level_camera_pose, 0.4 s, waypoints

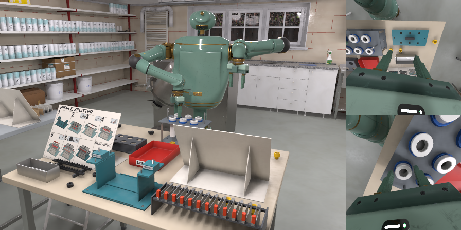R 34 498 1782, 0 100 0, 33 0 -94, 54. L 360 287 1631, 0 100 0, 79 0 -62, 58. Base. Camera 663, 0 27 96, 100 -1 0
R508624695500600500533500406054 L590572658500600500579500438058 B500500500

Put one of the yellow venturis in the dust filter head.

R499588693500600500543500410054
